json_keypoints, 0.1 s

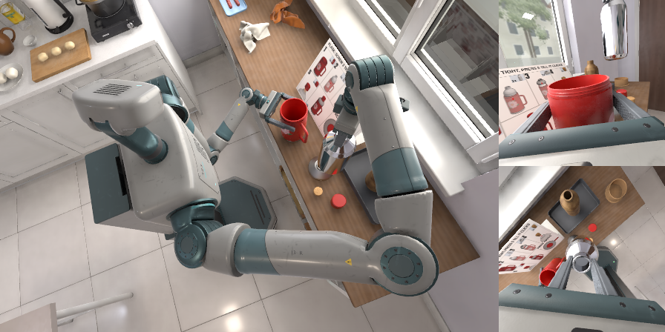R 539 -99 477, 0 -1 -100, -77 -64 1, 44. L 533 163 167, 64 -77 0, -77 -64 0, 118. Base. Camera 268 -337 1174, -2 35 -94, 92 -35 -15
{"right": {"points": [539.5, -98.3, 596.9, 563.7, -78.9, 476.7, 514.5, -119.4, 477.1]}, "left": {"points": [456.8, 255.1, 166.5, 480.1, 118.6, 166.4, 586.5, 206.7, 166.7]}, "base": [0.0, 0.0, 0.000]}

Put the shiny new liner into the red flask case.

{"right": {"points": [535.6, -47.2, 601.6, 556.1, -30.7, 481.5, 514.9, -64.7, 481.7]}, "left": {"points": [456.5, 255.5, 166.8, 483.8, 122.2, 166.5, 582.3, 203.9, 166.8]}, "base": [0.0, -0.1, 0.000]}
